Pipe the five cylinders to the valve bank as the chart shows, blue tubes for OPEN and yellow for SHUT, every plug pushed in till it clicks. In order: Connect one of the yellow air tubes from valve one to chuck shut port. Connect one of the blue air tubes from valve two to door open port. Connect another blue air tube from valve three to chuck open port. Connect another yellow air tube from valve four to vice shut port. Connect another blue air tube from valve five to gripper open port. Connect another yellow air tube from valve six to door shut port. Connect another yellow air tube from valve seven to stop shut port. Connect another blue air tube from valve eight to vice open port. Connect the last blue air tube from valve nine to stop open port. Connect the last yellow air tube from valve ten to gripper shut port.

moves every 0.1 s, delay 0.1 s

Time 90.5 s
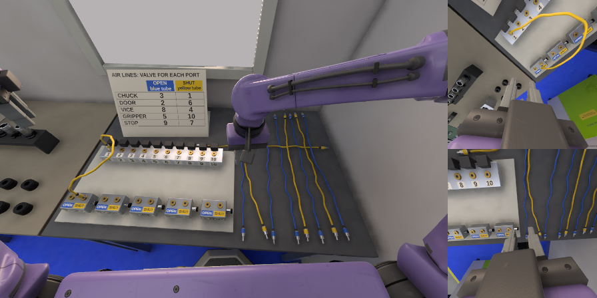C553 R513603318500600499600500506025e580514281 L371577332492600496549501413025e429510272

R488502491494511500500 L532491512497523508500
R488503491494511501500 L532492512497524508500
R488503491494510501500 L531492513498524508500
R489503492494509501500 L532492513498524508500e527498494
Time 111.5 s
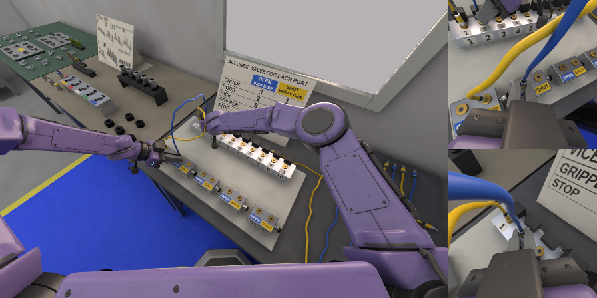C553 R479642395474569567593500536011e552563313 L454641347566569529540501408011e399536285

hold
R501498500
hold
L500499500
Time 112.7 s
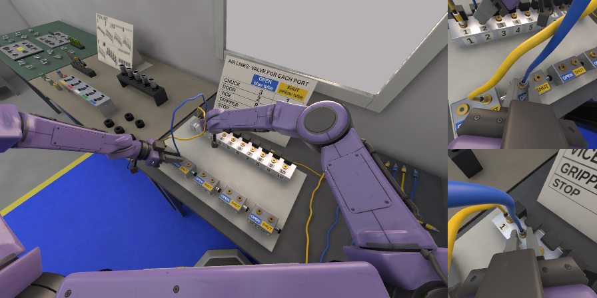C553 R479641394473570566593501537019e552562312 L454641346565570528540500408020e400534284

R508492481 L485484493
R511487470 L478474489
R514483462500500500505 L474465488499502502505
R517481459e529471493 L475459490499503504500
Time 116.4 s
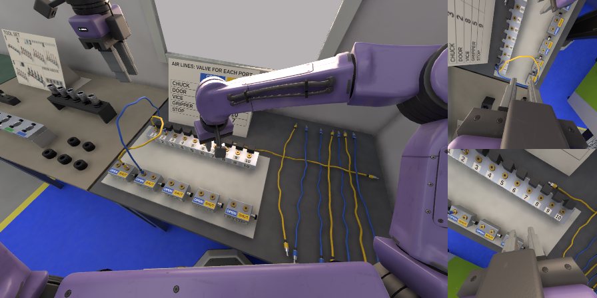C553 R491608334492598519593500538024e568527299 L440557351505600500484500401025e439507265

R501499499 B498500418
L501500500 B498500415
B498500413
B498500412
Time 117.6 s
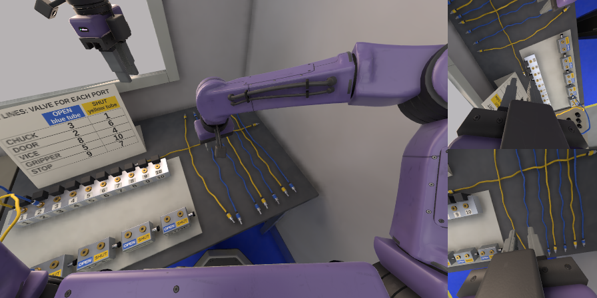C553 R491607334492598519593500538024e570527297 L440557351505600500484500401025e440507267

B499500435
L499500500 B498500441
B498500448
B499500455
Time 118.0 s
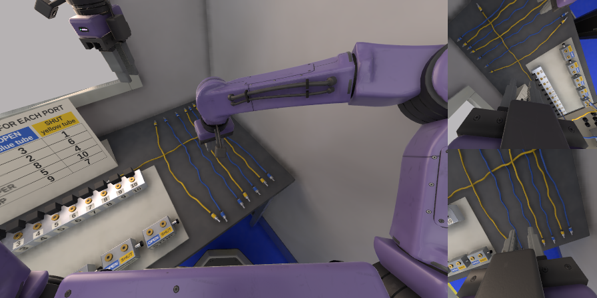C553 R491608334492598519593500538024e569527298 L440557351505600500484500401025e439507266

R499500499 B499500462
L498500500 B499500470
B499500479
B500500487
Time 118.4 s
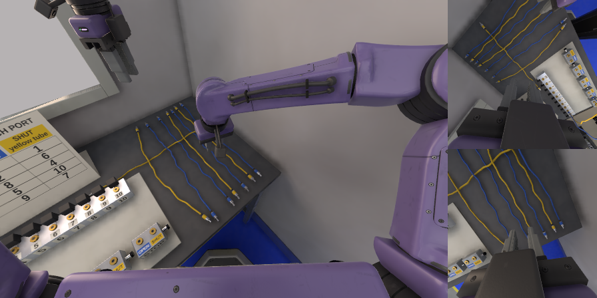C553 R491608334492598519593500538024e569527298 L440557351505600500484500401025e440507267

R498500500500499500500 L498500499
R498500500
hold
R500500500500500500500
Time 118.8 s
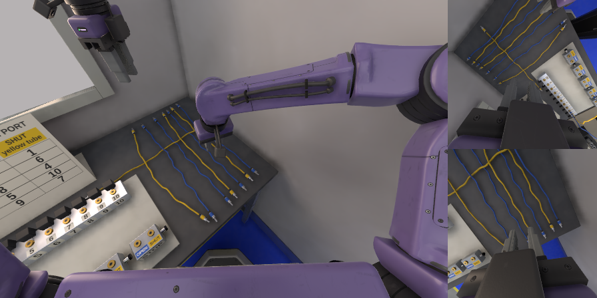C553 R491608334492598519592500538024e570527297 L440557351505600500484500401025e440507267

hold
hold
R499502496497499499500 L496507504500502503500
R497506491494498498500 L490517509501505506500
R496511484489497495500 L482532518502509510500
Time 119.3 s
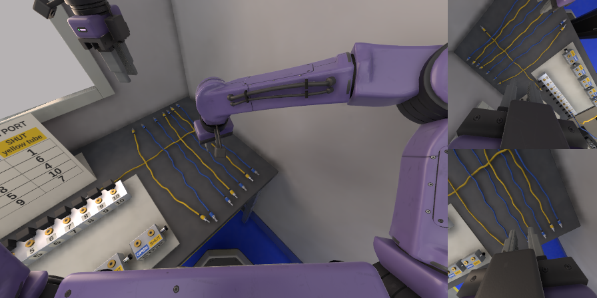C553 R491608334492598518592501538024e570527298 L439557351504600500484501401025e440507267

R495516480485496493500 L476544525504512513500
R495519476482496492500 L472553531505513516500
R495520474480496491500 L470556533506514517500
R495520473480496491500e477519513 L470558534506515517500
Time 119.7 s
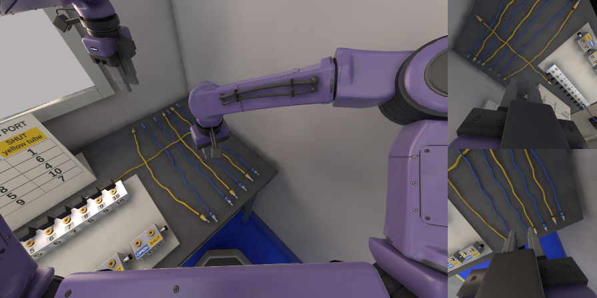C553 R489612328498600504591500542024e565530300 L433569358492600503473500404025e441510273

R495519473480495491500e476521513 L470557534507515517500
R495519473481495491500e475522512 L471556534508516517500
R495518474481495490500e473522510 L471555534509515517500
R495518475481496490500 L472554534510516516500
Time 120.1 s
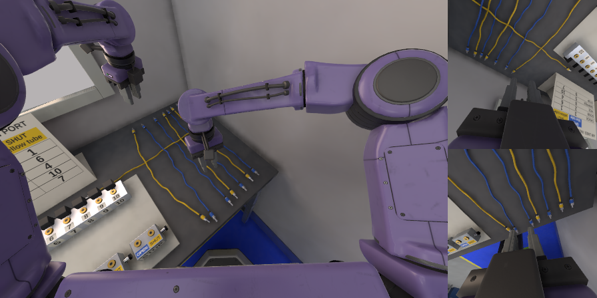C553 R488617321507599485589501545024e558536304 L424586367477597510460500408025e444515281

R496517475481496489500 L473553534511515516500
R495517475481496489500 L473553534511516515500
R495517475481495489500 L473552534512515515500
R495518476482495489500 L473553534512515514500e513536527
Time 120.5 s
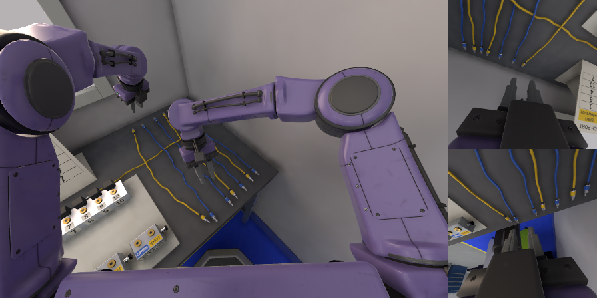C553 R487624311521590463587500550024e548543306 L414606379462589526443500418025e447523289

R495518477483495490500 L473554535513515513500e515543528
R496522479485496490500 L476554532512514512500e514547527
R496527482487497492500 L480554527511512510500
R498534487491498494500 L486555519508509508500
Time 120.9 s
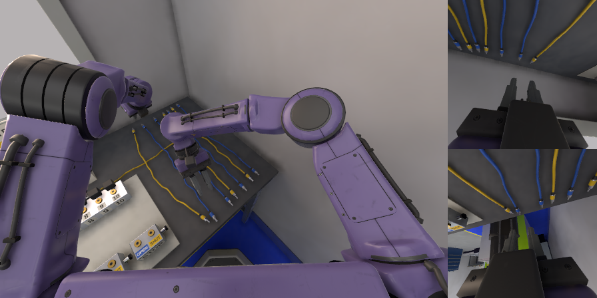C553 R485629305533580449584500554024e538552307 L406621389455579541432500426025e450536298

R499539492494499496500e487535501 L491554513506506505500
R500537496e494533502 L496547507
R500531498e499531503 L499536503502502501500
R500519499e502519502 L500522501
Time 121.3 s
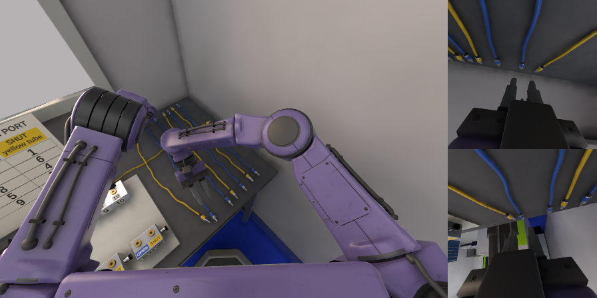C553 R485641300540571442583500556024e532564307 L401641395453572552425500434025e453551304

R500509500e503512502 L501511499
Re502504501
hold
hold
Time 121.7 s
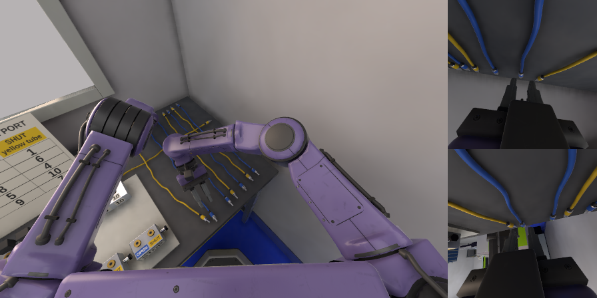C553 R485646300540571441583500556024e533568307 L401646396454571553425500434025e453556305

hold
R503502496500498500496 L498501502500499500500
R507504490500497500500 L497503504500498500500
R511508483500495500500 L494506508500496500500
R513511479500495500500 L492510512500495500500
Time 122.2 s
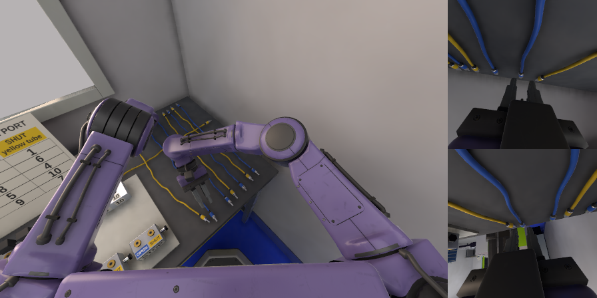C553 R485646299541571442582500557020e533568308 L400646396453571553425500434025e453556306

R512514481500495500500 L490512514501495500500
R510514485 L490514513501496500500
R509512492 L491513510
R508509497 L492511508500499500500
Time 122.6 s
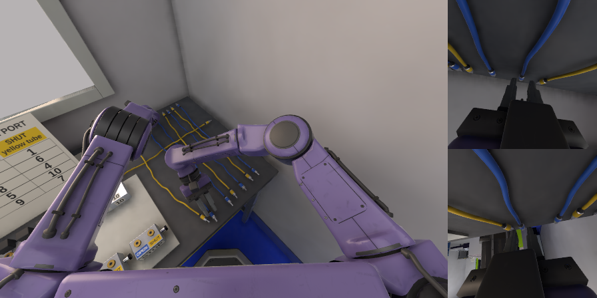C553 R489650293544571444579500562020e535568308 L397650400451571550429500430025e449563307

R508507500 L495508506
R507506500 L497505504
R505505499 L499504502
R503504499 L500503501
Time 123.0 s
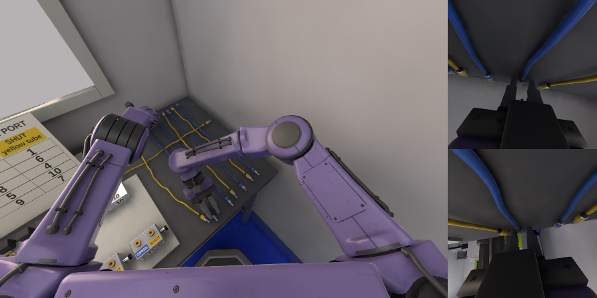C553 R491653293544571445579500562020e537569309 L395653402450571550430500429025e446568308

R501502500
L500501500
hold
R501502500500500500480 L500501500500500500475
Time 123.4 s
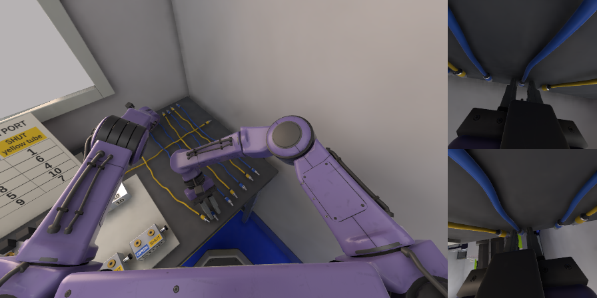C553 R492653293544571444579500562020e537569309 L395654403450571550429500429025e445569309

hold
hold
hold
R500501500 L500500501
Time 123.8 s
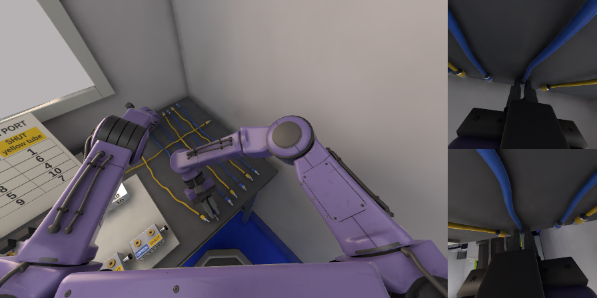C553 R492653293544571444579500562012e537569309 L395654403450571550429500429011e445569309

R500495500 L501494500
R500486500e506491501 L501485500
R498475502502501502500e509483502 L501469497499498499500
R497467503504503503500e513476502 L501456492497496497500
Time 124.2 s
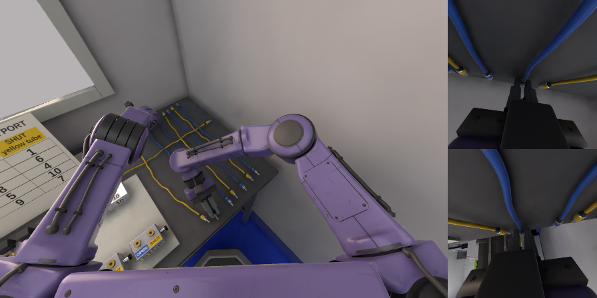C553 R492652293544571445579500562011e537568309 L395652402450571550429500429011e446567308

R495465503507505505500e519469501 L499444487493492493500
R493466503510508507500e522466500 L497437482490489490500
R492468504513510509500e524465499 L496433479489487487500
R491470506514511509500e526465497 L497432477488486485500
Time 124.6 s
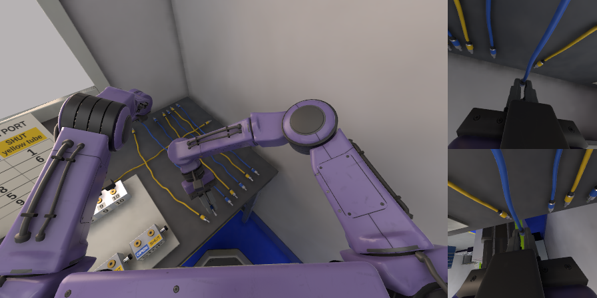C553 R490641294536578449582500557011e542560310 L395634399451577541436500423011e443553306

R492471507515511509500e526468496 L497432475488485484500
R492471507515511509500 L497431474489485483500
R491472507516511509500 L495434472490484483500
R490472509516511508500 L493436469491484483500
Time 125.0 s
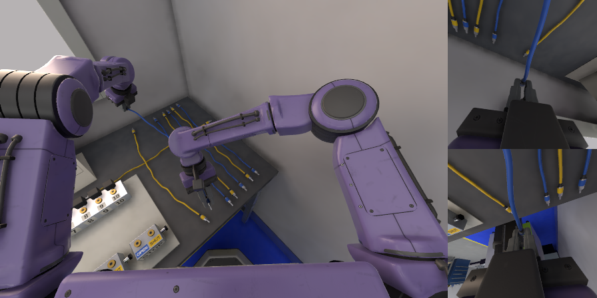C553 R488633296523588457588500548011e550549309 L394615392459588526448501415011e435539300

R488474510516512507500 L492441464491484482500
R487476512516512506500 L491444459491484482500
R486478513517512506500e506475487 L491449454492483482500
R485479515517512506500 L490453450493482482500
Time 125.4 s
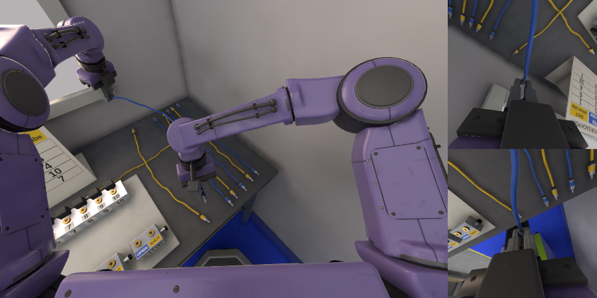C553 R484623299509596474594500534011e555539305 L392593380476596510466501406011e427531294

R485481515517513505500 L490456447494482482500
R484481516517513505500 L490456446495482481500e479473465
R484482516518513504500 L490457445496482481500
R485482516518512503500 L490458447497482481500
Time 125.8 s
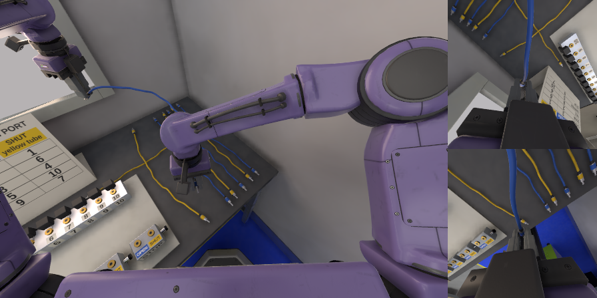C553 R479617304501600492598501520011e555531300 L389579363494600502485501401011e420521284

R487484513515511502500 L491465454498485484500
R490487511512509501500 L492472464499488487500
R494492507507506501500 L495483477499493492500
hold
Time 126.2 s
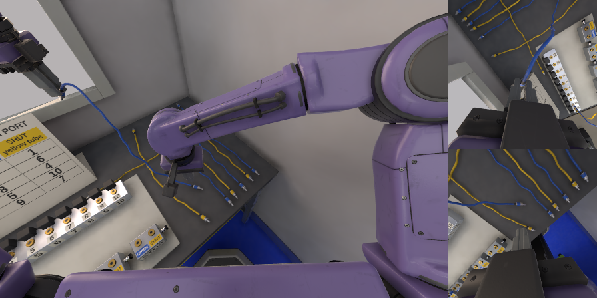C553 R475612309499600509600500509000e552524295 L386568349511599502502502400011e414515273

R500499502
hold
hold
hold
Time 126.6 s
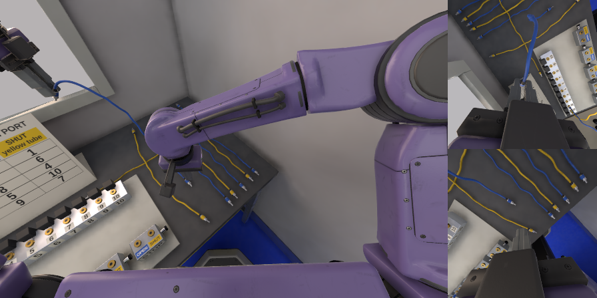C553 R474612309499599510600501507000e551523293 L386566347513599501503501400011e413514270

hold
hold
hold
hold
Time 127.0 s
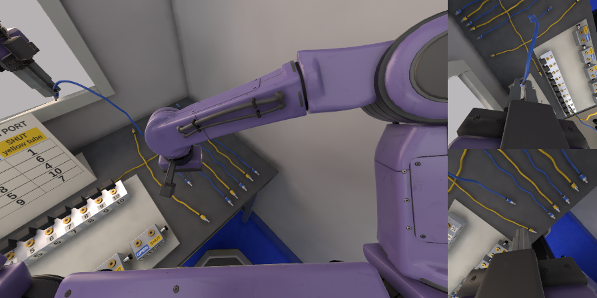C553 R474612309499599510600501507000e551523293 L386566347513599501503501400011e413514270

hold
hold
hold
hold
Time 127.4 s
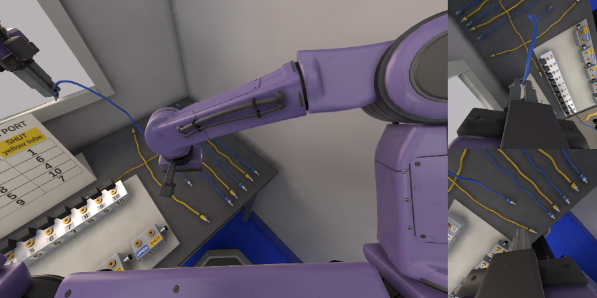C553 R474612309499599510600501507000e551523293 L386566347513599501503501400011e413514270

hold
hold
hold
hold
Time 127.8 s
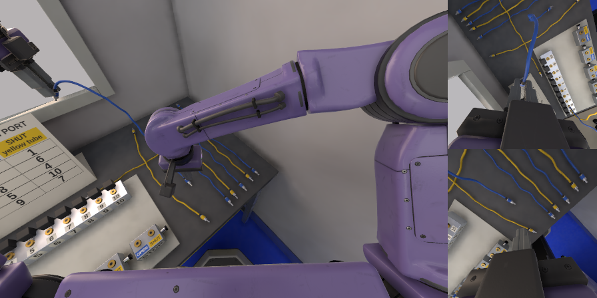C553 R474612309499599510600501507000e551523293 L386566347513599501503501400011e413514270

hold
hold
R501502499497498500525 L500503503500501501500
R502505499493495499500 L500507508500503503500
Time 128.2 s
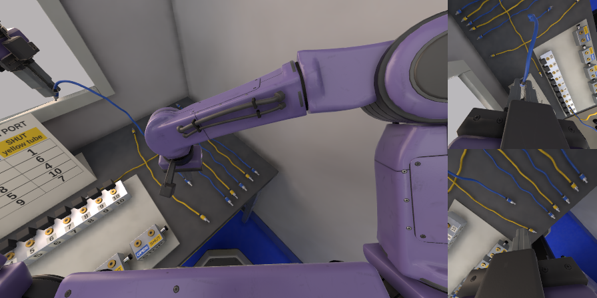C553 R474612309499599510600501507000e551523293 L386566347513599501503501400011e413514270

R503509498488492499500e505521519 L501516515500506506500
R504513498484489498500e504528523 L502523521500508509500
R504515498481487497500e502533525 L503529525500510512500
R505516498480486496500 L503531527501511513500
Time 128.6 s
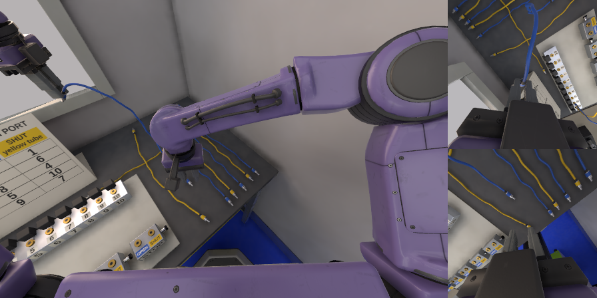C553 R475614309500600497599500516025e552528298 L386572352507600500497500400011e414515274

R505516497480486495500 L502532528502512513500
R505515496480486494500 L502532529503513513500
R505515496480486494500 L501532529503513513500
R505514497480486493500 L502532530503512513500
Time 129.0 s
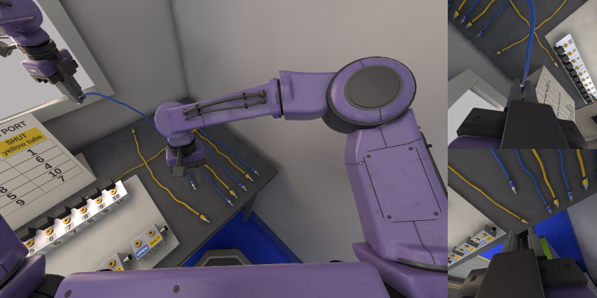C553 R477619308508597475595500531025e550538304 L386582361492600502484500401011e418519280

R506514497481486492500 L502532530504512513500
R506514497481486491500 L502531531504512513500
R507514497482486491500e473531503 L502531531505513513500
R506514498483487491500e472532501 L503530531505513513500
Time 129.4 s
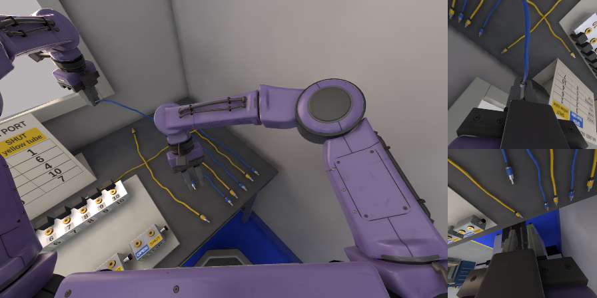C553 R479624307522588457589500546025e543547307 L387592371479597507470500404011e422523287

R506515499485488491500 L503531531506513512500
R505517501487489491500 L504531531506512512500
R504521501489491492500 L503531531507512512500
R502524501492493494500 L503530531507512512500
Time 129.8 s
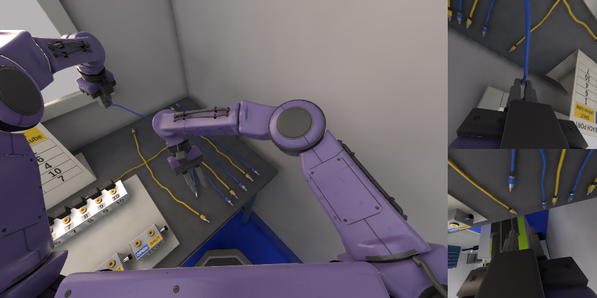C553 R481629307537576447582500557025e534557306 L388603381467593516457500410011e427529293

R500528502495495496500 L503530530507512512500
R499530503 L504528529507512511500
R499528503 L504523524506510509500
R499523502 L503517518505507506500
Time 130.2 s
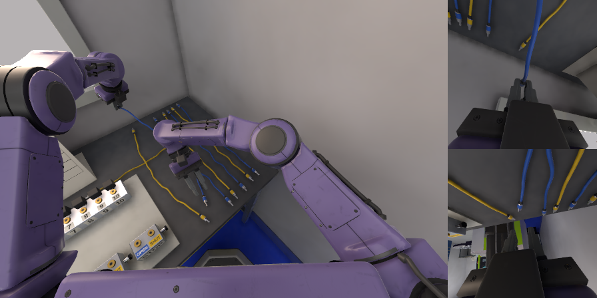C553 R481637308543571444579500562025e527566304 L389612390458587527446500416011e431536298

R499514501500500500500 L501509510
L500504504502502502500
L500500501
hold
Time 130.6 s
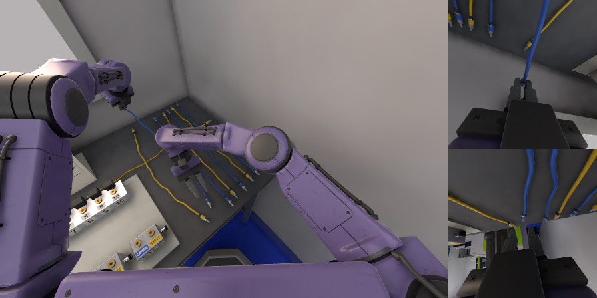C553 R480642308543571444579500562025e525571304 L389616394456584532442500419011e433539300

hold
hold
R502505499500503500500
R505510498500507500500e512505507
R510518496500511500500e520507510
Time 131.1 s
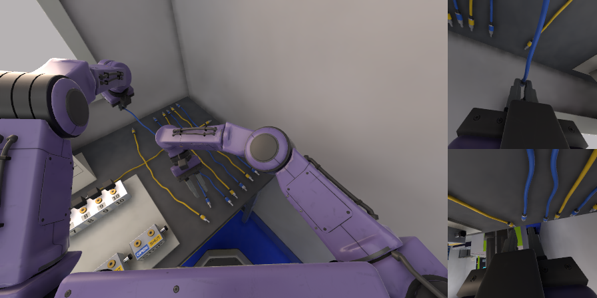C553 R480642308543571444579500561025e525571304 L389616394456584532442500419011e433539300

R513523495500514500500e523508512
R513524493500512500500e521507510
R511522491500509500500e517507508
R507516491
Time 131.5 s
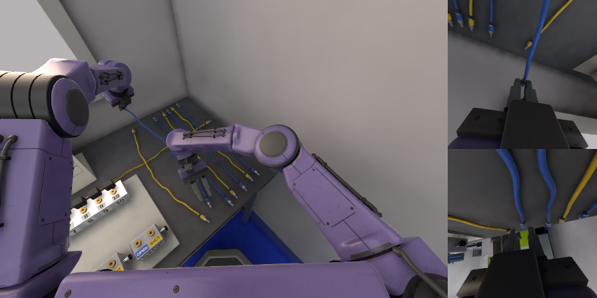C553 R484649306536571439586500550025e531573307 L389616394456584532442500419011e433539300

R505511492
R502507495
R502504498
hold
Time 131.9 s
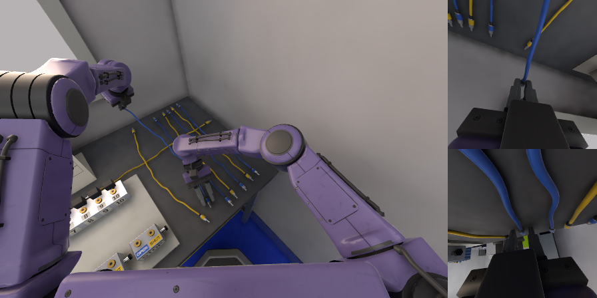C553 R486653304533571437588500547025e535575308 L389615394456584532442500419011e433539300

R501502499500500500475
hold
R500502499
hold
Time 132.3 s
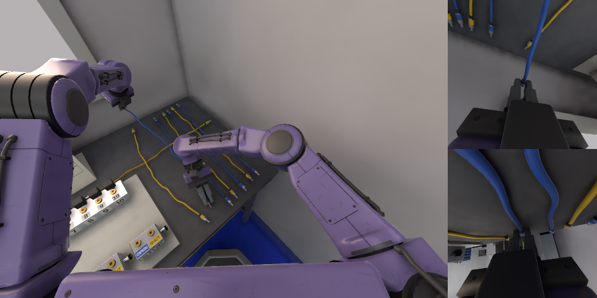C553 R486653304533571438588500547011e535575308 L389615394456584532442500419011e433539301

hold
R500496500 L501499498
R500489501 L503498495499499499500
R499477502502501501500 L505492491498497497500
R499469503505501502500 L506483487496494494500
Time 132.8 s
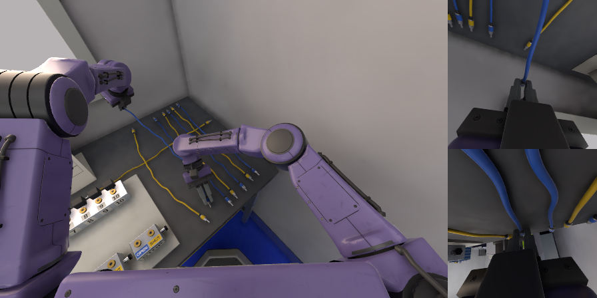C553 R486652304533571438588500547011e535574308 L389615393456584531442500419011e433539300

R498465504509502505500e518467505 L505469484494490491500
R497466505512502506500 L503457482492488488500
R496468508515503508500 L502448483492486485500
R495470509516503508500 L502446482491484483500
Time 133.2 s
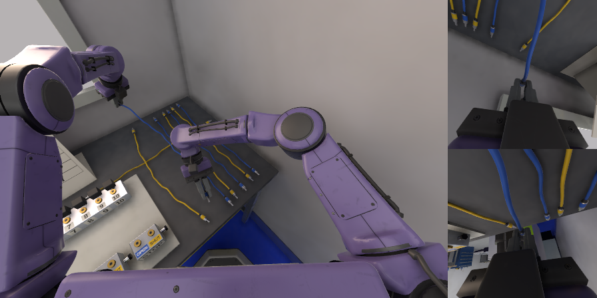C553 R485643305529577443589500545011e540564310 L391608389461589524449500414011e431535298

R494472511516504508500 L503447480492484482500
R494473512516504508500 L505451476492483482500
R494475515516504507500 L507454471493483483500
R494477516516504507500e516475495 L508458466494483483500
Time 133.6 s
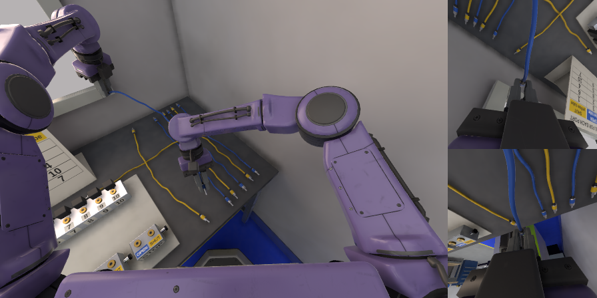C553 R483632309518589459591500541011e546552309 L392589382477597509468501405011e425534296

R493479518516504507500e513479495 L509461461495482482500
R493481519516503507500e512481495 L510465458496482482500
R492483520516504506500e509482494 L510466456497482482500e489469467
R492484520516504506500 L510468457498483483500
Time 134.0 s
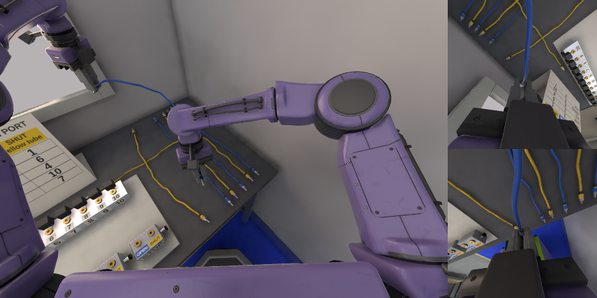C553 R481626315510596475593501538011e551545307 L395577370495600502487501401011e420527289

R493486517513503505500 L508472462498485485500
R495489513510502504500 L507478470499488488500
R497493508506501502500 L504487482499492492500
L502494492
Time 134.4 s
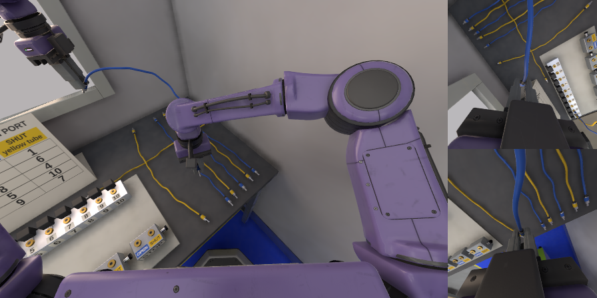C553 R479622320504599488594501534011e553540306 L398568359511599501503501400011e417518279

hold
hold
hold
hold
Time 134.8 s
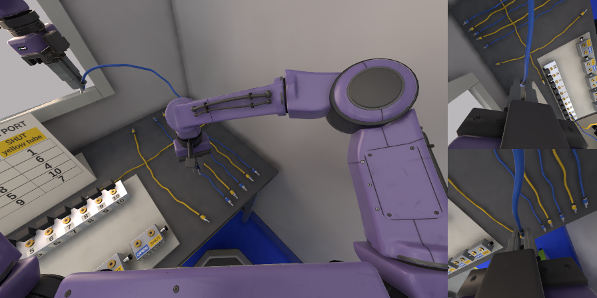C553 R478621321503599490594500534011e553539305 L398567357513599501506500400011e416517277

L500499499
hold
B500500504
B500500512
